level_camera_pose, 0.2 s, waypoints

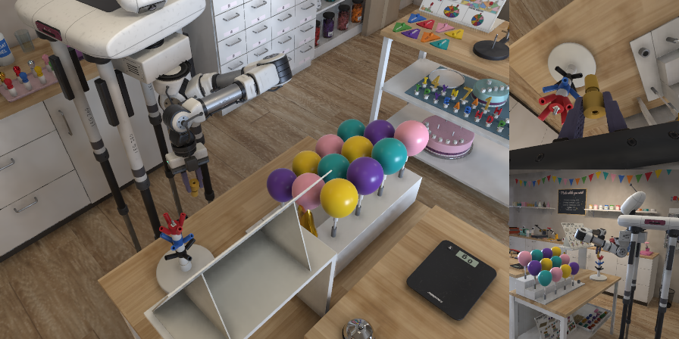R -226 926 889, 8 98 -19, 88 2 47, 27. Base. Camera 2004, -3 70 72, 100 5 0
R444731472508598481588502547027 B500500500

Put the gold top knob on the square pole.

R436729461517595475583501556000
